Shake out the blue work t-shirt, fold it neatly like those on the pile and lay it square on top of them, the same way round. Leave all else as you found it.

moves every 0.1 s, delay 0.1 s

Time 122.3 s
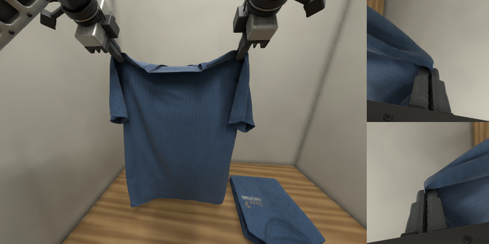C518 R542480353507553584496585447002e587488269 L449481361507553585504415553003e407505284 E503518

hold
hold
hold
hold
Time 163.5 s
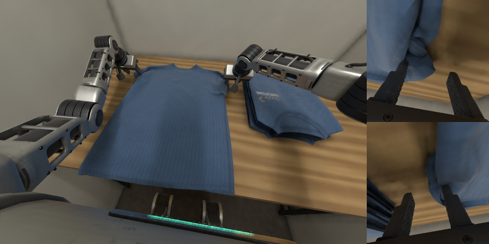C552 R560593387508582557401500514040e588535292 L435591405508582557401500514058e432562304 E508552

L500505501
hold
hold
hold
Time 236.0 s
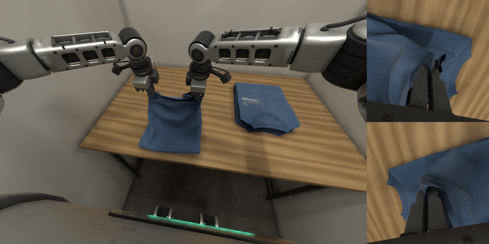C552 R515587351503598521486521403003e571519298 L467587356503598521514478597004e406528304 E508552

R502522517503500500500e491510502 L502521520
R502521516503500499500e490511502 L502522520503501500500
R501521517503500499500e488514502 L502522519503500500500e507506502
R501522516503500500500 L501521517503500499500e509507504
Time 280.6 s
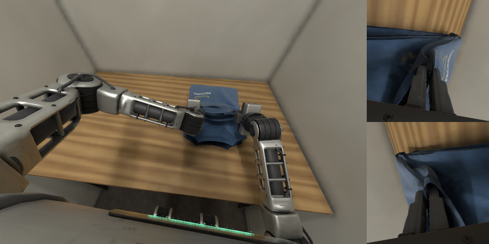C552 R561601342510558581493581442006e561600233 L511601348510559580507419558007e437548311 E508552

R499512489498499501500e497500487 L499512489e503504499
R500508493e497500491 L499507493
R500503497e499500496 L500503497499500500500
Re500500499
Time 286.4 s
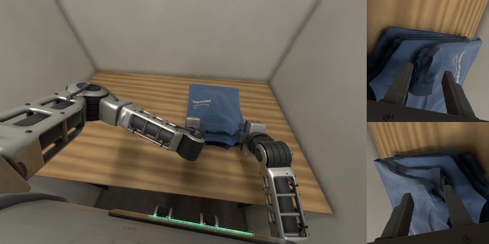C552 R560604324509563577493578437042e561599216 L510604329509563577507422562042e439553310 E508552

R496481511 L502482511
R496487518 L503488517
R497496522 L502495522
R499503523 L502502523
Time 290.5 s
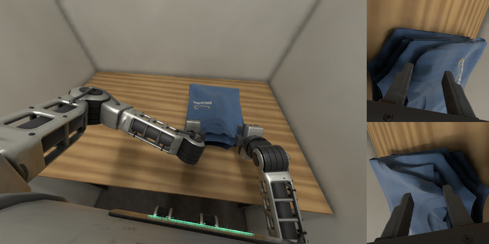C552 R559606320509564576493577436042e560599212 L510607326509564576507423563042e439556309 E508552

R498492484496500501500 L498491484496500501500
R498489483495500501500 L498489483495500501500
R498488485496500500500e495500500 L497488485495500501500
R499490489496500500500 L498490488496500500500
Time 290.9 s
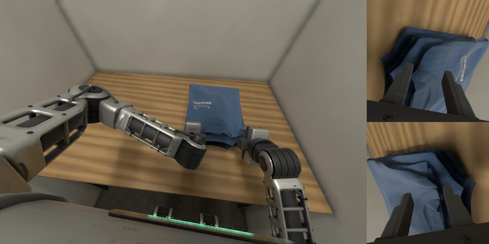C552 R558603314508568573492573432042e560599210 L509603320509568573508427568042e439555309 E508552

R499492492 L499492492498500500500
R499495496 L499496496
hold
hold
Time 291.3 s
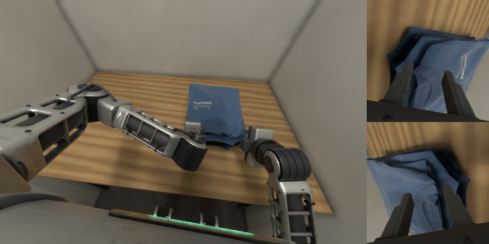C552 R557600311508570571492571430042e559599211 L509600317508570571509429570042e439554309 E508552

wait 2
L500500500499500500500 B499500500
B492500500
B480500500
B465500500
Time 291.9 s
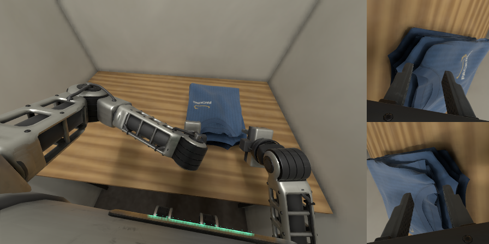C552 R557600311508570571492571430042e559599210 L509600316508571570509430570042e439554309 E508552

R500499498500500500500 B452500500
B444500500
B440500501
B439500501
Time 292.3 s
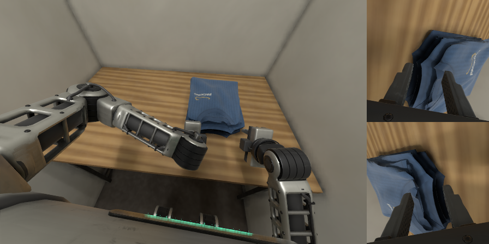C552 R557600311508571570492571430042e559599211 L509600317508571570509429570042e439554309 E508552

B443500500
B451500500
B462500500
B476500500
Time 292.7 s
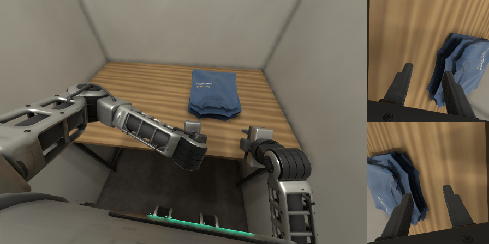C552 R557600311508570571492571430042e558599209 L509600317508571570509429570042e439554308 E508552

B490500500
hold
hold
hold
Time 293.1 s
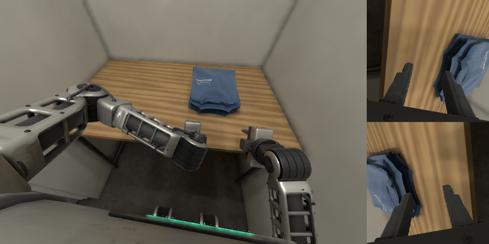C552 R557600311508570570492571430042e559599211 L509600317508571570509429570042e439554309 E508552

hold
hold
hold
hold
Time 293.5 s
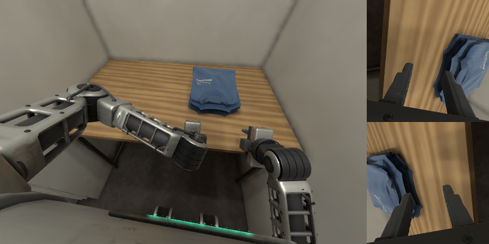C552 R557600311508570570492571430042e559599211 L509600317508571570509429570042e439554309 E508552

hold
hold
hold
hold
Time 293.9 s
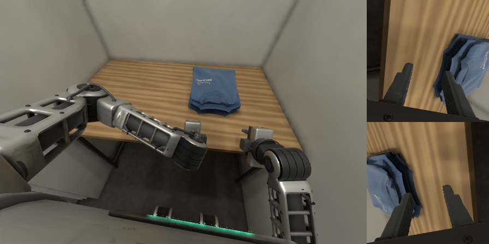C552 R557600311508570570492571430042e559599211 L509600317508571570509429570042e439554309 E508552

hold
hold
hold
hold
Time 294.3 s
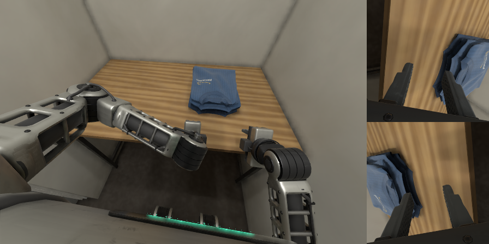C552 R557600311508570570492571430042e559599211 L509600317508571570509429570042e439554309 E508552

done
